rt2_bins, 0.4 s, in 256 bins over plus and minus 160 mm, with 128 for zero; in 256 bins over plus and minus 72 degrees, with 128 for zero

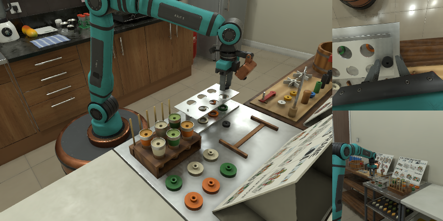R 732 110 89, 0 0 -100, 15 99 0, 42. Camera 997 -751 570, -46 69 -56, 85 52 -5

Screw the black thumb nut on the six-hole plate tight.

0 128 128 128 128 128 212 157
